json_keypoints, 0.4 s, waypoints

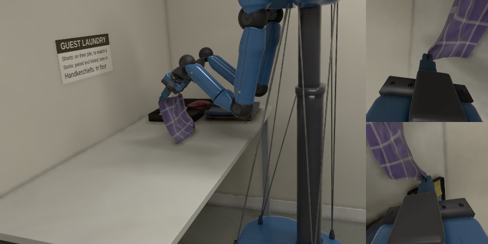R 545 -116 227, 62 17 -77, 78 0 63, 2. L 545 118 229, 66 -11 -74, -75 0 -67, 2. Base. Camera -244 1756 601, 38 -89 -27, -93 -37 -8
{"right": {"points": [470.9, -136.0, 318.5, 536.9, -115.7, 219.7, 553.8, -115.8, 233.4]}, "left": {"points": [466.0, 130.5, 318.4, 537.3, 117.9, 222.1, 553.5, 117.8, 236.5]}, "base": [0.0, 0.0, 0.000]}

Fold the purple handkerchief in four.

{"right": {"points": [508.2, -137.2, 289.8, 573.8, -116.3, 191.0, 589.4, -116.4, 203.4]}, "left": {"points": [504.2, 131.3, 291.0, 574.0, 118.3, 193.7, 589.2, 118.4, 206.6]}, "base": [0.0, -0.2, 0.000]}
